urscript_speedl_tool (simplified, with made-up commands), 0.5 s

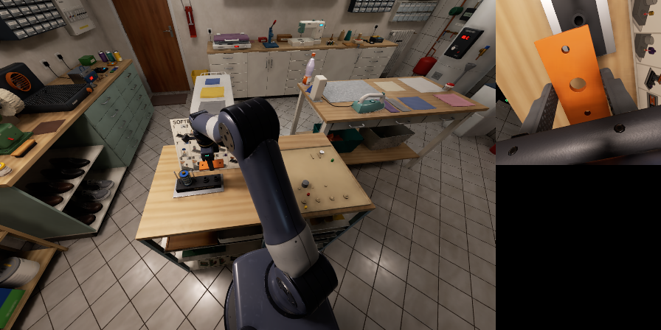R -166 567 508, 1 100 -1, -15 1 99, 52. Base. Head -8 49. Camera 754, 0 75 66, 100 0 0

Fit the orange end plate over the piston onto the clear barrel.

speedl(in_tool([0.238, 0.028, 0.003, 0.00, 0.00, -0.02]), a=5)
rq_move(156)
set_base([0.000, 0.000, 0.000])
set_head([0.00, 0.00])
